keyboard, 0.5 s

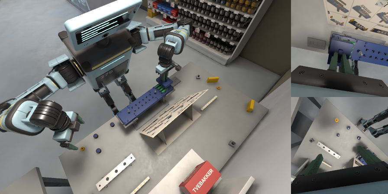R -346 573 196, 0 100 1, -2 -1 100, 110. L 79 654 583, 1 100 0, -77 1 -63, 13. Base. Camera 887, -6 83 56, 100 7 0

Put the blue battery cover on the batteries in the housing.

L> a17 f18 s18 x13
